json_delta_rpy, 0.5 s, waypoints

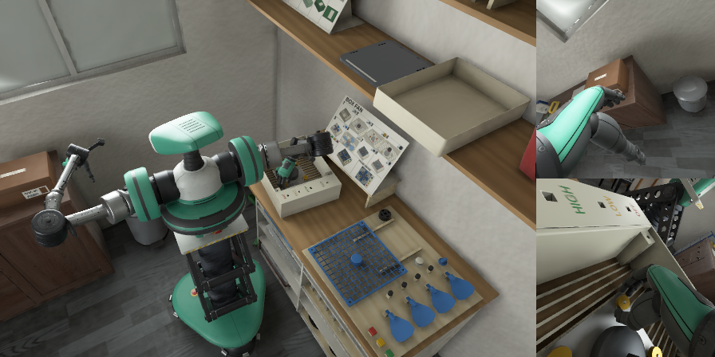R 167 -462 810, 2 1 -100, -44 90 0, 30, tips 15 24 124, 23 70 126, 7 70 125, -10 40 66, -21 40 58. L 365 405 1096, 0 0 -100, -91 -42 0, 96, tips 15 12 123, 21 -106 124, 4 -106 125, -13 -107 122, -28 -104 102. Base. Camera -956 154 2271, 61 -28 -74, -42 -91 -1

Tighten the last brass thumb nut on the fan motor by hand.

{"right": {"position": {"x": 1.1, "y": -0.3, "z": -0.6}, "rotation": {"roll": -0.5, "pitch": 0.4, "yaw": 46.4}, "grip": 0.19, "thumb": {"thumb_x": 0.3, "thumb_y": 2.9, "thumb_z": 0.9}, "index": {"index_x": 0.0, "index_y": -11.4, "index_z": 0.2}, "middle": {"middle_x": 0.0, "middle_y": -9.7, "middle_z": 0.7}, "ring": {"ring_x": 0.0, "ring_y": 0.0, "ring_z": 1.1}, "little": {"little_x": -0.1, "little_y": -1.0, "little_z": 0.5}}, "left": {"position": {"x": -0.1, "y": -0.1, "z": 0.0}}}
